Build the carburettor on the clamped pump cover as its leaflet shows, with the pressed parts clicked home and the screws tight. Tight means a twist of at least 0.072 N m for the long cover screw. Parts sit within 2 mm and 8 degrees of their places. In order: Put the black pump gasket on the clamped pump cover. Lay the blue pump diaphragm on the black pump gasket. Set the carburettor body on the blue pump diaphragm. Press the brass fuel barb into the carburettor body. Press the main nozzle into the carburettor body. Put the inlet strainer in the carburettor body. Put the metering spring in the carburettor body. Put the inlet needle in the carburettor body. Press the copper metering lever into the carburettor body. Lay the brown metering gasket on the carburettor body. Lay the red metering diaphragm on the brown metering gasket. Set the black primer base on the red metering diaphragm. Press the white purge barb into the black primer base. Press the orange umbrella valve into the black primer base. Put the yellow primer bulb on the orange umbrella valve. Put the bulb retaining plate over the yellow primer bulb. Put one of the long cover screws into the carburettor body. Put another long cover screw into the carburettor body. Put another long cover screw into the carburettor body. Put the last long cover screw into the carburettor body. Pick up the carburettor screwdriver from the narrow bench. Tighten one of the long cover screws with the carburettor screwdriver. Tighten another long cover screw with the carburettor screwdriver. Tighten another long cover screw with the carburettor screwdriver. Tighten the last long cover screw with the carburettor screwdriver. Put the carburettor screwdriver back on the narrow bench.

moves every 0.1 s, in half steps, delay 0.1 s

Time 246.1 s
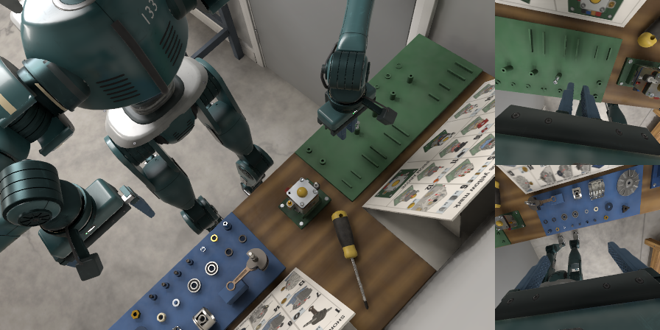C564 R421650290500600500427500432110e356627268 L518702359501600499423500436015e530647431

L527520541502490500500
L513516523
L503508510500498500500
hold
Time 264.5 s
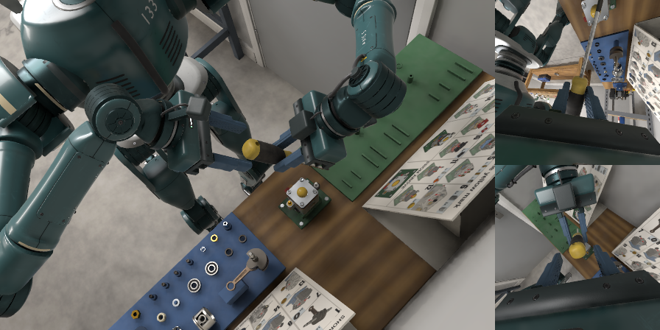C564 R474645323562578509514500401059e388625269 L484660325428569490514500401029e527647401

R535546504
R531540504
R525528505
R515518504
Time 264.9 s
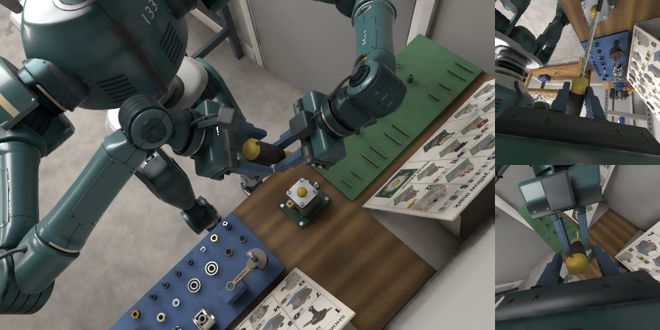C564 R482654324562578509514500401059e394631270 L484660325428569490514500401029e527647401

R508510501
hold
R502502500
hold
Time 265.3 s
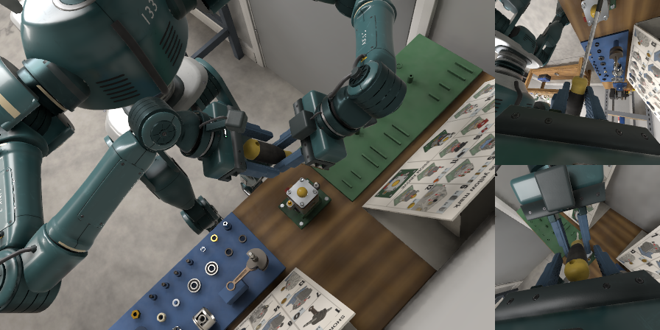C564 R483655324563577509514500401059e394631271 L484660325428569490514500401029e527647401

hold
R498500500500500500460
R498500500500500500460
R500500500500500500460
R500500500500500500460
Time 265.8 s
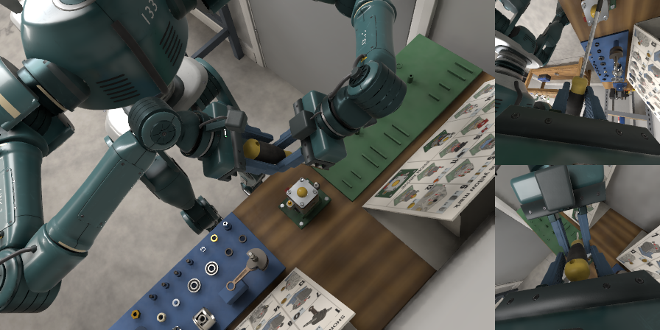C564 R483655324563577509514500401039e394631271 L484660325428569490514500401029e527647401

R500500500500500500461
hold
hold
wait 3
L500500500500500500531
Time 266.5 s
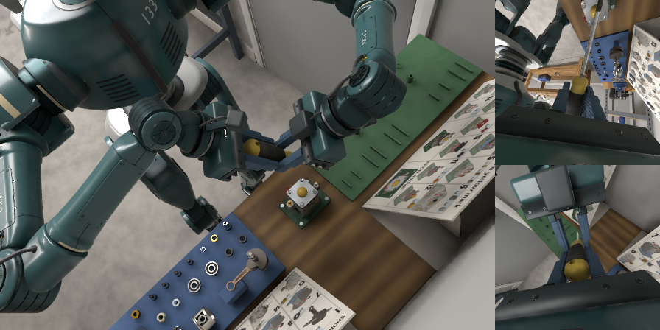C564 R483655324563577509514500401033e395631271 L484660325428569490514500401029e527647401

hold
hold
hold
hold
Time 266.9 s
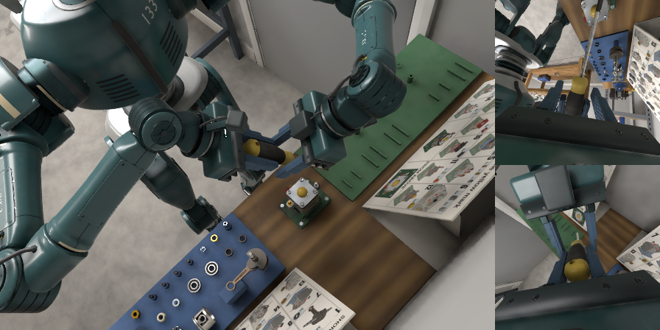C564 R483656324562578509514500401033e395631271 L484660325428569490514500401057e527647401

hold
L502498500
L504496501
R500500500500500502500 L514488502
R502500498499500504500 L527476505
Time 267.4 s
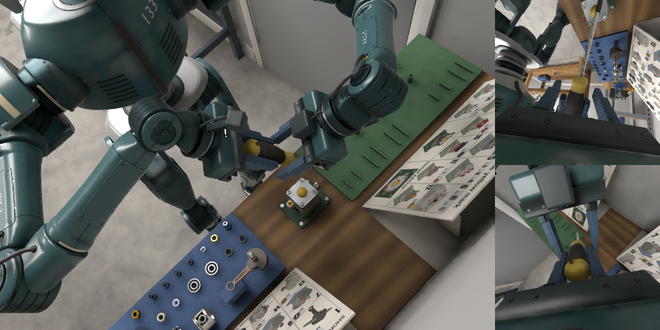C564 R483656324562578509514500401033e395631271 L485659325428569490514500401060e527647401

R504502498497502512500 L542472513
R504504500499502524500 L556480527500498498500
R506506501498502532500 L559506539501494496500
R508506501496504537500 L550540548503490492500
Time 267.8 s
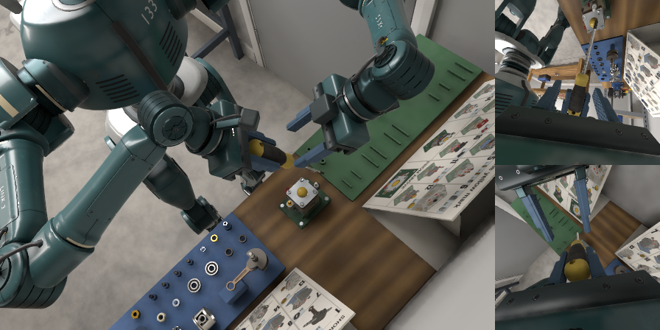C564 R484656324549587508513501401033e401628273 L495656330429570489516500401060e529644406

R506506499494504537500 L541568553505488489500
R504508500495504539500 L539578558504484487500
R502512500495504539500 L539580556504482485500
R502512500496504537500 L536580550504484485500
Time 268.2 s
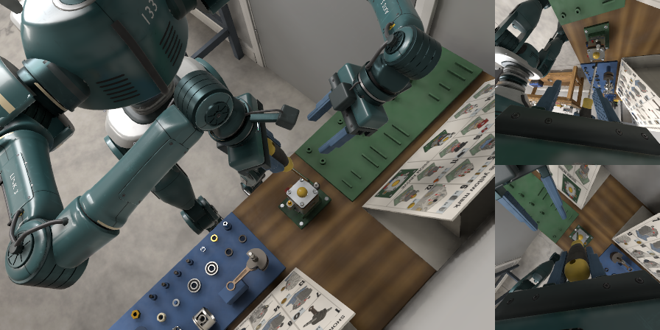C564 R484658324527596504510501401033e409623278 L503669340436575484525501403060e530647419

R500514500496504535500 L531572543503486488500
R498518498496504531500 L522556534501488490500
R496518499497502523500 L513538525501492494500
R496514500 L506520515501496496500
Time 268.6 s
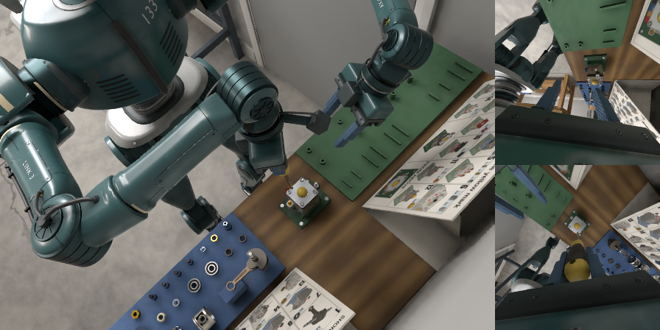C564 R484662324501600500508500400033e420621286 L509683349444581479535500406060e529650434

R498508498498502502500 L501508506
hold
R500500500500500500500
hold
hold
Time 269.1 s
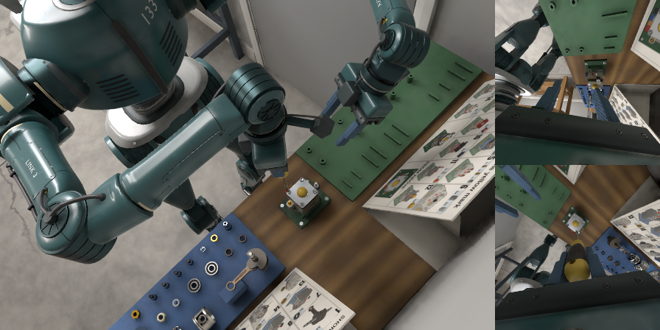C564 R484663324500600500507500400033e420621286 L509685350445581479536500407060e529650435

hold
R502500502
R502502502
R502506504
R500512504
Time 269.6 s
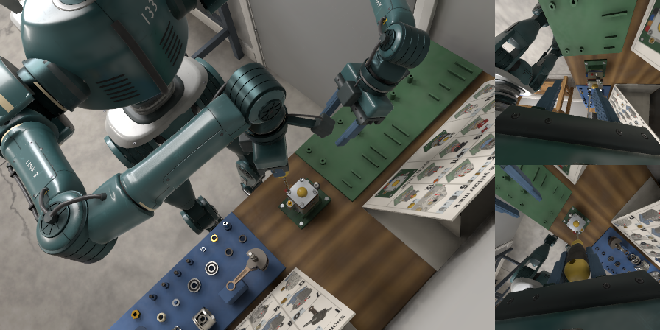C564 R484663324500600500507500400033e421621287 L509685350445581479536500407060e529650435

R500512502
R500510500
hold
hold
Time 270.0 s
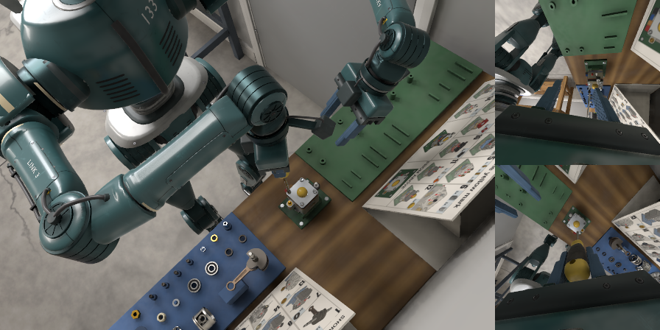C564 R484665324500600500507500400033e421622287 L509684350445581479536500407060e529650435

hold
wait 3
R500506500500516500500
R500506502500536500500
R500506502500564500500
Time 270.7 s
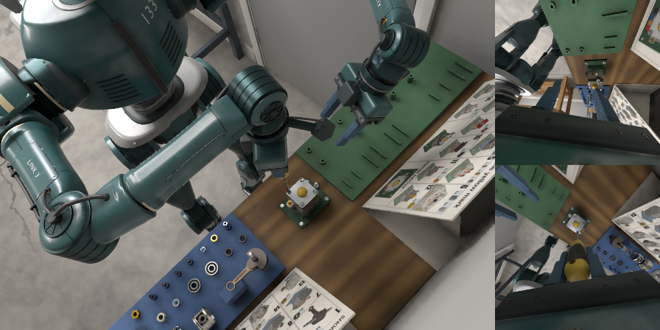C564 R484665325500600499495499400033e421622287 L509684350445581479536500407060e529650435

R500506502500590500500
R502504502500604498500
R502504502500606498500
R502506502502606500500
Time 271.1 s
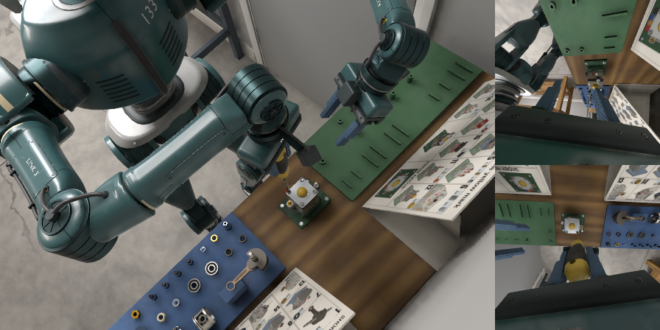C564 R484665325500600499433499426033e421621287 L509684350445581479536500407060e529650435

R502506500502606500500
R502504500500606500500
R504504498500606500500
R504504498500606500500
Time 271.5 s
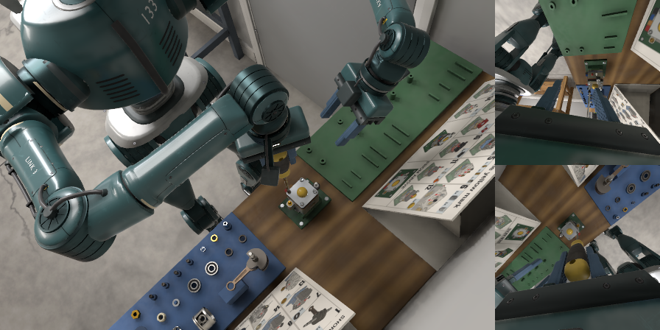C564 R485665325499600500400499493033e421619287 L509684350445581479536500407060e529650435

R502506498500606498500
R502506498498606498500
R502506498500608500500
R502504498500608500500
